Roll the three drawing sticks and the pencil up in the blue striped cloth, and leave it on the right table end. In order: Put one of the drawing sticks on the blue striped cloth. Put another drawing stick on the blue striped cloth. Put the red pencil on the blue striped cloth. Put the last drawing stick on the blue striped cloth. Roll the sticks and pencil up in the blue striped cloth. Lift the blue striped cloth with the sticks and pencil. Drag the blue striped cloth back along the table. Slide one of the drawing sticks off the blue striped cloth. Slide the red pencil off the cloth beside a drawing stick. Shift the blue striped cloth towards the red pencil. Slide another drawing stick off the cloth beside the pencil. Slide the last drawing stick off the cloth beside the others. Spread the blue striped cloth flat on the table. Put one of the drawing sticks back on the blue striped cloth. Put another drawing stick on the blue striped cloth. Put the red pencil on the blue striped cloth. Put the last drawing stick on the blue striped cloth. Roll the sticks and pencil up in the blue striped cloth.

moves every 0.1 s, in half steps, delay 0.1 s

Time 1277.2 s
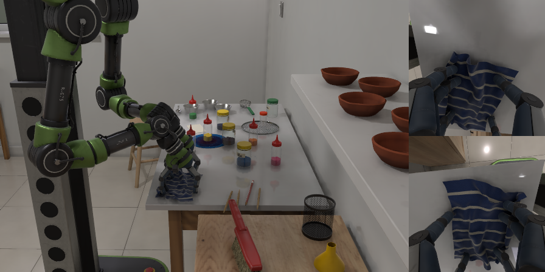C522 R476673572499600500400499503083t500450645i512553647m488545646e390617521 L477673602499600499600501501060t500539645i512458646m488465646e404618667

Rt500503500i500495500m500496500 Lm500502500
Rt500502500 Lm500502500
hold
Ri500497500m500498500
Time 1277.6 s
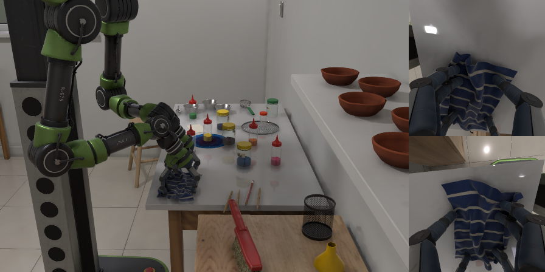C522 R476673572499600500400499503074t500454645i512549647m488540646e390617521 L477673602499600499600501501055t500537645i512462646m488468646e404618667

R497502500t500501500i500498500m500501500 Lt500501501i500500501m500498501
R494502499t500496500i500502500m500507500 L496502501t500508501i500493501m500489501
R493502501t500493500i500503500m500511500 L493502501t500507501i500495500
R493502501t500487500i500510500m500518500 L492504499t500515500i500487500m500481500
R493502501t500494500i500504500m500510500 L492504499t500505500i500496499m500492499
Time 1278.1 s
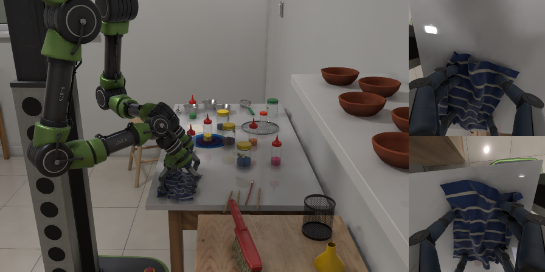C522 R475673572499600500400499503081t500450645i512550646m488546647e390617521 L476673602499600499600501501067t500543646i512457647m488460647e404618668

R492502499t500489500i500511500m500515499 L492504499t500513500i500490500m500485499
R492502499t500494500i500507500m500509499 L491504502t500508500i500495500m500491499
R492502499t500490500i500511500m500508500 L491502502t500517499i500487500m500486500
R492502499t500492499i500509499m500504500 L493502501t500510499i500493500m500495500
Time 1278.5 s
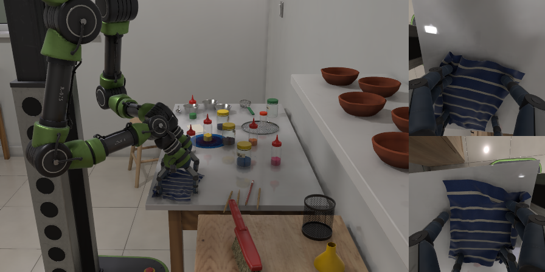C522 R474673572499600500400499503105t500439646i512560647m488561646e390617520 L475673602499600499600501501091t500555646i512448647m488446646e403617669

R493500501t500492499i500509499m500503500 L492502499t500516498i500485499m500491500
R493500501t500491499i500509499m500504500
R493500501i500504500 L492500499t500513498i500485498m500492500
R493500501t500495500m500505500 L493500501t500509499i500493500m500493500
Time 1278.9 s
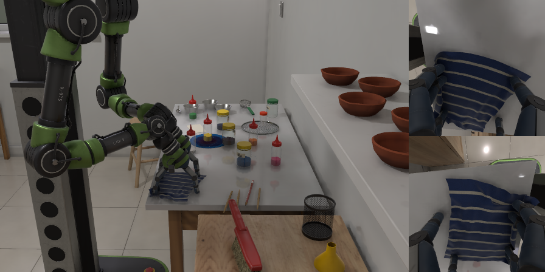C522 R473673572499600500400499503124t500428645i512572646m488566646e389617519 L474673602499600499600501501119t500571644i512433646m488436647e403617670

R493500501t500500501 L492500499t500504500i500497500
R493500501t500500501i500501501m500505500 L493500501t500499502i500499501m500495500
R492502499 L492500499t500497502
R492502499 L493500501t500497502
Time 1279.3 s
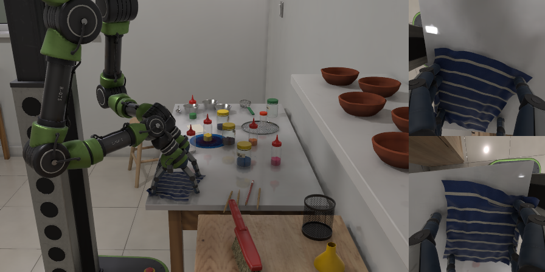C522 R472673572499600500400499503126t500425645i512573646m488572646e389616518 L473673602499600499600501501126t500577644i512427646m488428647e403617670

Lt500497501
Lt500497501
Rt500502501 Lt500497501
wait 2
R498498501t500503501i500499500m500499501
R498496501t500505500i500496500m500497500
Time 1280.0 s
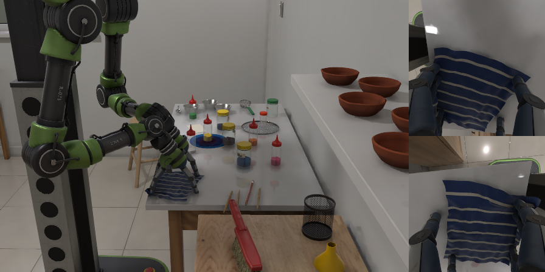C522 R471674572499600500400499503126t500425645i512573647m488573646e388616517 L472673602499600499600501501126t500575645i512427647m488427647e403617671

R498492501500500503500t500505502i500496501m500495501 Lt500497501
R497490500t500510503i500492502m500491502
R496488501t500518504i500486503m500485503
R493490501500500503500t500519503i500486503m500485503 Lt500498501
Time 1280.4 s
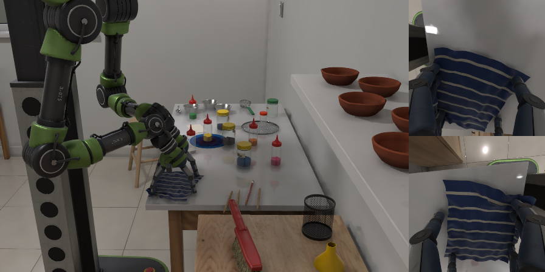C522 R471672572498600500400498503117t500433648i512567648m488566648e388616518 L472673602499600499600501501126t500574645i512427647m488427647e403617671

R491494502t500495497i500502498m500502498
R490498500t500493496i500504497m500504497
R490500500501500502500t500493496i500504497m500504497
R492500499i500499499m500499499
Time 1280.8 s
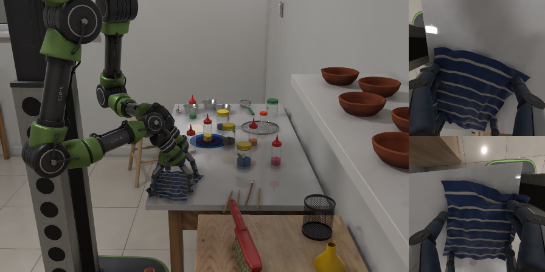C522 R469671572497600500400497503108t500437646i512562647m488562647e388616517 L472673602499600499600501501126t500574646i512427647m488427647e403617671

R492498499t500504500i500496500m500496500
R490498500t500505500i500496500m500495500 Lt500499501
R490502500t500505500i500496500
R493504501t500504500i500496500m500496500
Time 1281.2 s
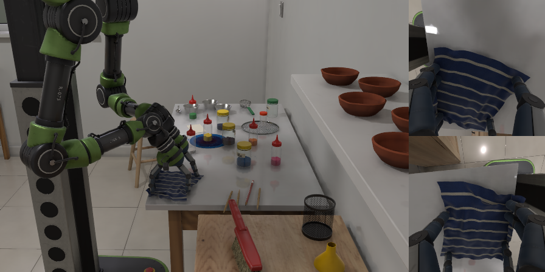C522 R468671572496600500400496503101t500441646i512559647m488557647e388615516 L472673602500600499600500501126t500574646i512427647m488427647e403617671

R496506498t500503500i500496500
R497506500t500510501i500493501m500493501
Rt500518501i500487501m500486501
Rt500518499i500487500m500485500 Lt500499500
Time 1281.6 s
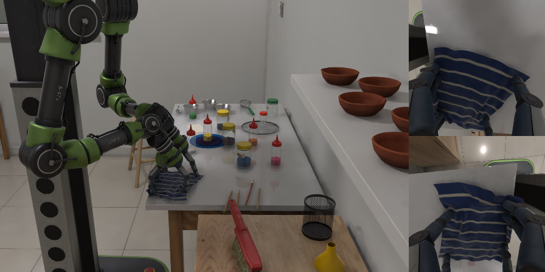C522 R467672572496600500400496503088t500448646i512553647m488552647e387615515 L472673602500600499600500501126t500574646i512427647m488427647e403617671

Rt500494499i500503499m500504499
Rt500487499
L500500500500500500500
hold
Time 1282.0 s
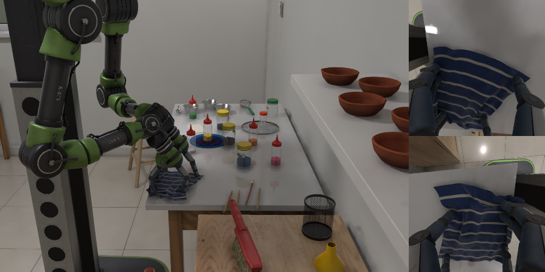C522 R467672572496600500400496503086t500448646i512552647m488551647e387615515 L472673602500600499600500501126t500574646i512427647m488427647e403617671

hold
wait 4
R500502500
R500504500 L500502500
hold
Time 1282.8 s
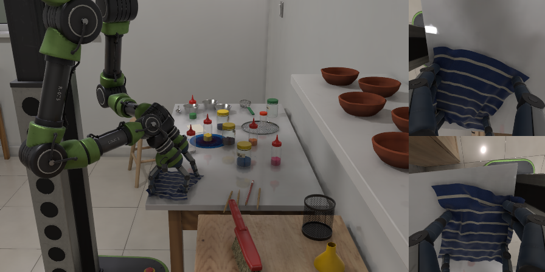C522 R467673572496600500400496503092t500445645i512554647m488554646e387615515 L472673602500600499600500501126t500574646i512427647m488427647e403617671

R498504501 Lt500500499
L498502501
hold
hold
